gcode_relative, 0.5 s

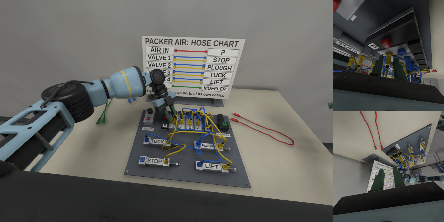R 464 -519 251, 26 70 -67, -94 34 0, 25. L 507 7 73, -45 -45 -77, 71 -71 0, 28. Base. Head 5 50. Camera 175 7 522, 64 6 -76, 9 -100 0

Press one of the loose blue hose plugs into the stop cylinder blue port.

T2 G91 G1 X20.4 Y21.1 Z37.6
